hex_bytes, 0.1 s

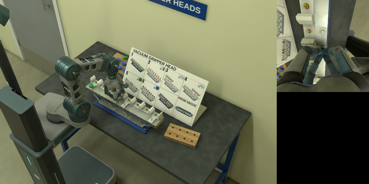R -184 1418 1366, 0 100 0, -99 0 -15, 8, tips 0 -13 157, 13 0 158, 0 13 158, -13 0 158. Base. Camera 1579, -2 71 70, 100 3 0

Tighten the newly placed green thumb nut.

7FF8068007F78036E3F49800800800800800800800800800800800800800800800
